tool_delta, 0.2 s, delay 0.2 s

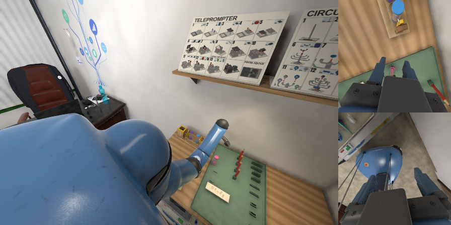R 278 762 -176, 0 100 0, 50 0 -87, 94. L 308 676 559, -7 98 17, 93 0 38, 44. Base. Head 60 35. Camera 1610, 0 57 82, 100 0 0

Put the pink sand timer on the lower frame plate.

R500500500 L422508511501499497500 B500500500
